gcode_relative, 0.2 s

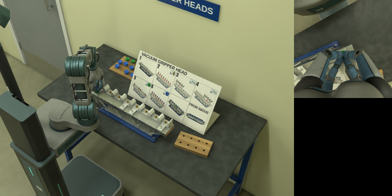R 332 -2 157, 0 0 -100, 93 36 0, 7, tips 0 -13 158, 13 0 158, 0 13 157, -13 0 158. Base. Camera -648 -1170 1579, 55 44 -71, 60 -80 -3

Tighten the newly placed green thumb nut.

G91 G1 X0.8 Y-0.5 Z0.5 A0.1 B-0.1 C22.4 S7.7
